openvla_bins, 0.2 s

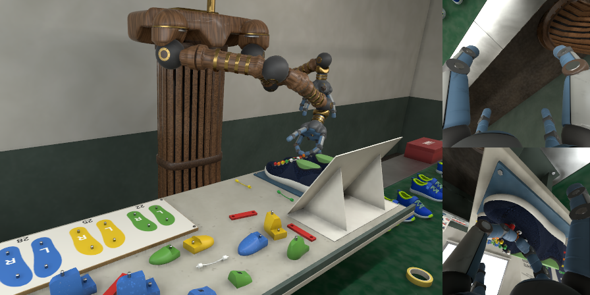R 384 36 1484, -42 86 -29, 62 4 -78, 5, tips 0 -12 163, 130 0 169, 1 12 163, -131 0 169. L 544 -205 1824, -5 95 31, -79 15 -60, 195, tips 0 110 179, 110 0 179, 0 -110 179, -110 0 179. Base. Camera 557, 4 -95 -31

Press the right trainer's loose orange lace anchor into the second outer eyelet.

128 130 129 128 128 128 0 128 128 128 128 128 128 128 128 128 128 128 128 128 128 128 128 128 128 255 128 128 128 128 128 128 128 128 128 128 128 128 128 128 128
